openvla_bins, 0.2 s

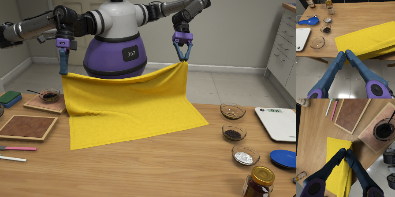R -329 -106 928, -7 99 12, -15 -13 98, 2. L 159 -180 1059, 1 95 -31, -97 -6 -22, 1. Camera 1356, 2 -85 -53

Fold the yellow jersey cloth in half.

126 136 133 134 130 132 0 127 138 134 127 123 129 0
